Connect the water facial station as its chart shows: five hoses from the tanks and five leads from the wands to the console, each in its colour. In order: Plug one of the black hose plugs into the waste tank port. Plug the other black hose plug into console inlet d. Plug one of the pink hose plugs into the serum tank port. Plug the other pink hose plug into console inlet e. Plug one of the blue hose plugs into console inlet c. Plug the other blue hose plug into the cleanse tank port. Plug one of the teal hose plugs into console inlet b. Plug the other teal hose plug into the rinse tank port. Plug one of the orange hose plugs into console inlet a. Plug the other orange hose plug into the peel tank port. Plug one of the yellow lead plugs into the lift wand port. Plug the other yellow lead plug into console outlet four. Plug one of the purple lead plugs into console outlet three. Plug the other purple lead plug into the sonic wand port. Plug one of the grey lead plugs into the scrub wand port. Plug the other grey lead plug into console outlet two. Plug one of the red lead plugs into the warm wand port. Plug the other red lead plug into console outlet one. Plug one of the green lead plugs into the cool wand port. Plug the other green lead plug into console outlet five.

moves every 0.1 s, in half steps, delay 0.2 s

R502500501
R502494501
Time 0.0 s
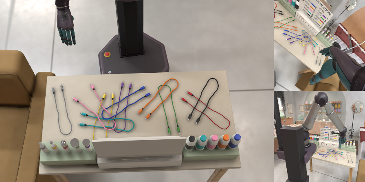C564 R414870511500600501516501401096t515488623i521606624m504606625r487607622l472604602e438754589

R502480501e502482501
R502460501e504464501
R500446500e504448499
R500440500e506444500
R502444501e504446499
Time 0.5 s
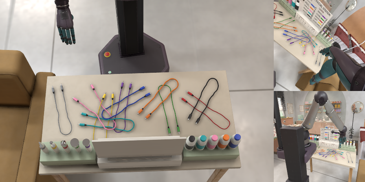C564 R415867511500600501516501401096t515488623i521606624m504606625r487607622l472604602e439752589

R502452501e496452501
R501470502e489464501
hold
hold
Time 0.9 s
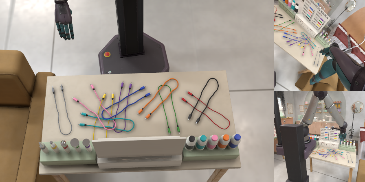C564 R415857511500600501516501401096t515488623i521606624m504606625r487607622l472604602e440742589

R502498501
hold
hold
hold
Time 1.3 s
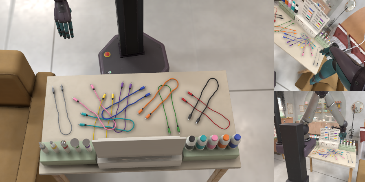C564 R414856512500600501516501401096t515488623i521606624m504606625r487607622l472604602e438740589

B501500500
B508502501
B518505502
B530508504
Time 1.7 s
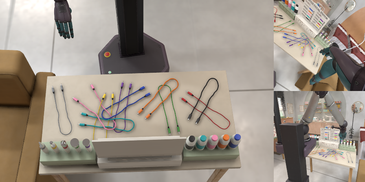C564 R415856511500600501516501401096t515488623i521606624m504606625r487607622l472604602e439740589

B540511505
B549514506
B555515507
B560516507
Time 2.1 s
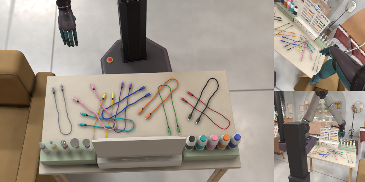C564 R422856497500600501517501402096t515488623i521606624m504606625r487607622l472604602e444740577

B562517508
B562517508
B560516507
B556515507
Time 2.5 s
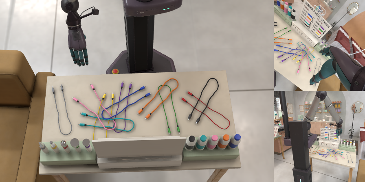C564 R436856470500600501520501402096t515488623i521606624m504606625r487607622l472604602e455740552

B549514506
B541511505
B531508504
B520506503
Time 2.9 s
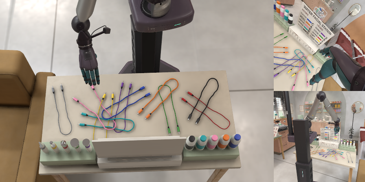C564 R449856447500600501522501402096t515488623i521606624m504606625r487607622l472604602e467740529

B509503501
hold
hold
hold
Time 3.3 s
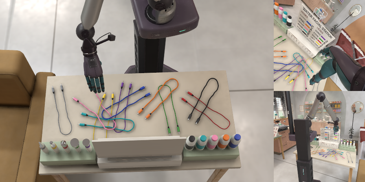C564 R453856440500600501522501403096t515488623i521606624m504606625r487607622l472604602e472740520

hold
hold
hold
hold
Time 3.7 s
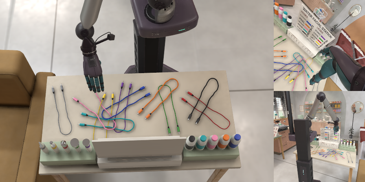C564 R453856440500600501522501403096t515488623i521606624m504606625r487607622l472604602e472740519

hold
Ri499500500m500496500
Ri497500500m500476497r500484501l500495502
Ri496500500m501450480r500456492l502471507
Ri495500500m502447456r502439465l506443491
Rm502468458r503455448l507443463
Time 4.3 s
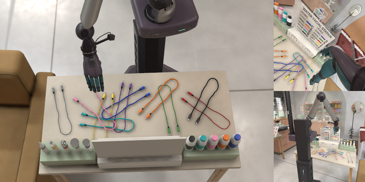C564 R453856440500600501522501403096t515488623i520606624m504597625r487602622l472603603e472740519

Rm501489476l504470455
Rl500494469
Rm500499495l500500491
Rr500501496l501500496
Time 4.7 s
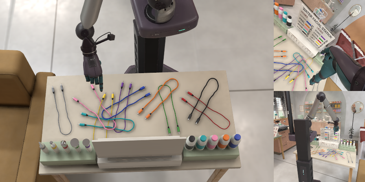C564 R453856440500600501522501403072t515488623i515605624m506544579r490540573l479538572e472740519

hold
Rr500500498
R503500497r500500499
R510500491499502497500
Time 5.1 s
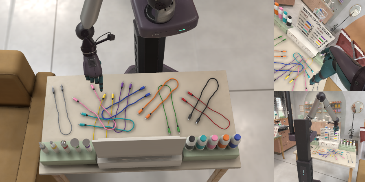C564 R453856440500600501522501403072t515488623i515605624m506543575r490540567l479539560e472740519

R518502479498502495500
R531504466494504492500
R542506453493506489500e487510476
R557508442495510485500e486510467
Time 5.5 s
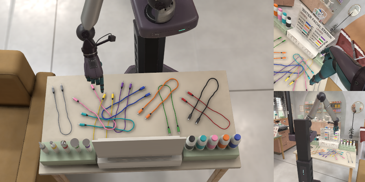C564 R455856438502600500521500402072t515488623i515605624m506543575r490540566l479539560e471740519

R570510434494512481500e485514459
R584512426495514477500e481518453
R597516424497516473500e479522446
R612520423500518470500e478526437
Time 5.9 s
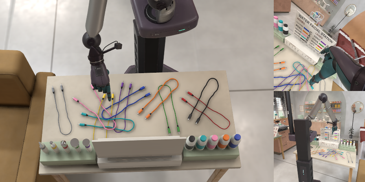C564 R465857428511599496516494401072t515488623i515605624m506543575r490540566l479539560e469742514

R627526428505520468500e480530429
R642532436512522466500e484534420
R654538449519524464500e490538414
R664544463525526464500e497540406
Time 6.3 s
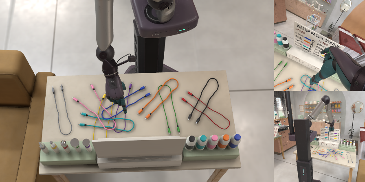C564 R485861414528596495503494400072t515488623i515605624m506543575r490540566l479539560e466746503

R664552480533528467500e508542399
R653560495540534470500e522540395
R631566502547542476500e535538396
R607570504551552482500e551532397
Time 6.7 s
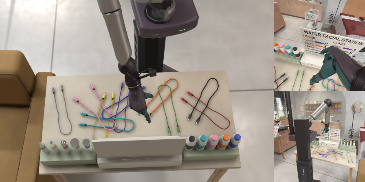C564 R513869408548588504488511401072t515488623i515605624m506543575r490540566l479539560e465753487

R589574506551560488500e566528398
R577576510550564497500e578526400
R571576517547568504500e588526406
R566574523543568511500e599528412
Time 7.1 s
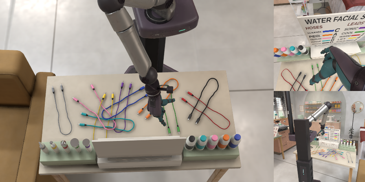C564 R532881409560579512462542417072t515488623i515605624m506543575r490540566l479539560e473759469

R559572531539568516500e607528421
R554568538533568520500e612528429
R546562544527566526500e618528438
R541556546521564531500e621530447
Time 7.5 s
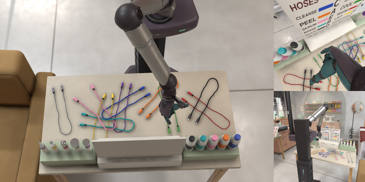C564 R543894413560580508432556452072t515488623i515605624m506543575r490540566l479539560e489764453

R531548549515562535500e624530457
R526542552508560537500e622530467
R520534552504556537500e621528477
R516526550497552537500
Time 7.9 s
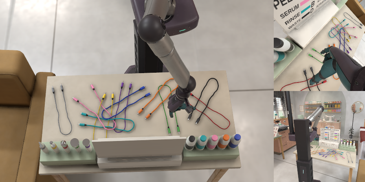C564 R550905420546589498411545489072t515488623i515605624m506543575r490540566l479539560e509768444

R510518548493546538500
R507510547489542536500e604524501
R506504542485536535500e599522508
R503500539484532533500e592520511
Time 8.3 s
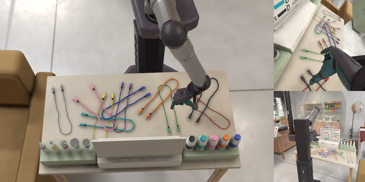C564 R551909428522596486405525517072t515488623i515605624m506543575r490540566l479539560e529773441

R502498535483528530500e581520512
R502494530484524526500e569518514
R501494528486520522500
R500492523487516519500
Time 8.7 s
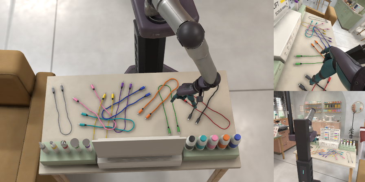C564 R551910434500597474406509534072t515488623i515605624m506543575r490540566l479539560e545776443

R500492517488512515500
R500494513490508511500
R499496508
R498498506497502503500
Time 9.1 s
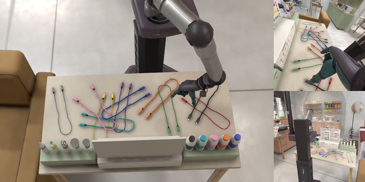C564 R551908437487594468409502542072t515488623i515605624m506543575r490540566l479539560e553779445

hold
hold
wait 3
R495498502
R494498504
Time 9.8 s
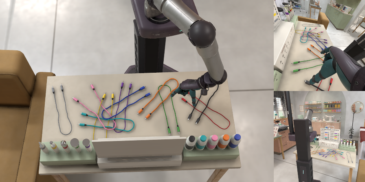C564 R551908438484593466410501543072t515488623i515605624m506543575r490540566l479539560e556779446

hold
hold
hold
hold
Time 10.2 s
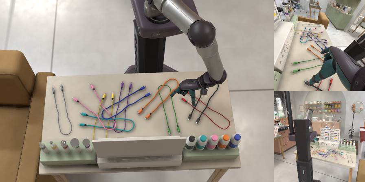C564 R551908438484593466410501543072t515488623i515605624m506543575r490540566l479539560e556779446

hold
R514514496500504500500t500505502i500490502
R532534492500506500500t500512501i500482498
R558564485500508500500t500512501i500485496
R579586479500512500500t500511499i500487487
R591598477500514500500t500510493i501488485
R591598477500514500500t500512486i501489489
